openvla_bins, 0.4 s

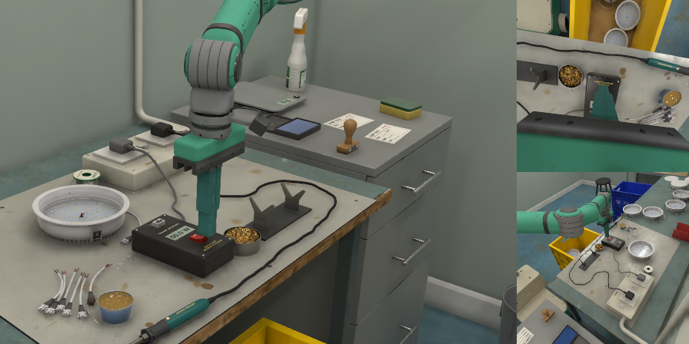R -84 90 1321, -6 92 38, -55 29 -78, 0. Camera 663, 6 -92 -38

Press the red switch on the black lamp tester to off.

128 138 132 128 128 128 2
